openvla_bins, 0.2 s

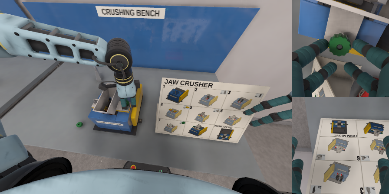R 387 66 291, 0 61 79, -100 -7 5, 112, tips 19 -66 131, 19 66 131, -19 66 131, -19 -66 131. L -71 23 434, 0 60 80, -15 -79 60, 31, tips 19 24 131, 19 -24 132, -19 -13 129, -19 13 129. Camera 542, 0 -61 -79

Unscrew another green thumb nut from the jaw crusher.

128 128 128 128 128 128 255 128 128 128 128 128 128 128 128 128 128 128 128 128 130 125 128 163 171 99 128 130 128 128 125 127 128 120 129 128 136 129
